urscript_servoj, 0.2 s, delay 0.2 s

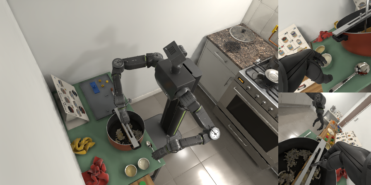R joints 89 21 -97 93 98 -47 -17, 479 74 228, 0 0 -100, 9 100 0, 0, tips 13 34 104, 14 45 105, 6 38 53, -8 36 47, -19 35 43. L joints -35 50 24 125 58 -56 16, 371 357 123, 0 -24 -97, -100 0 0, 35, tips 13 -15 105, 18 -63 105, 3 -63 105, -10 -64 102, -24 -66 92. Torso joints 814. Base. Camera 820 720 1620, -33 -49 -81, -88 48 6
servoj([1.5474, 0.3626, -1.6910, 1.6297, 1.7105, -0.8165, -0.2922]) # right
rq_move(255) # right
set_thumb([0.013, 0.034, 0.104]) # right
set_index([0.014, 0.045, 0.105]) # right
set_middle([0.006, 0.038, 0.053]) # right
set_ring([-0.008, 0.036, 0.047]) # right
set_little([-0.019, 0.035, 0.043]) # right
servoj([-0.6109, 0.8644, 0.4267, 2.1848, 1.0091, -0.9821, 0.2815]) # left
rq_move(144) # left
set_thumb([0.013, -0.015, 0.105]) # left
set_index([0.018, -0.063, 0.105]) # left
set_middle([0.003, -0.063, 0.105]) # left
set_ring([-0.010, -0.064, 0.102]) # left
set_little([-0.024, -0.066, 0.092]) # left
set_torso([0.814])
set_base([0.000, 0.000, 0.0000])

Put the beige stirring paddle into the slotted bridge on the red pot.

servoj([1.5262, 0.3624, -1.6999, 1.6253, 1.6939, -0.8019, -0.2977]) # right
rq_move(254) # right
set_thumb([0.015, 0.044, 0.100]) # right
set_index([0.015, 0.036, 0.101]) # right
set_ring([-0.008, 0.035, 0.048]) # right
set_little([-0.018, 0.036, 0.043]) # right
rq_move(142) # left
set_thumb([0.013, -0.015, 0.104]) # left
set_index([0.018, -0.062, 0.105]) # left
set_ring([-0.010, -0.063, 0.102]) # left
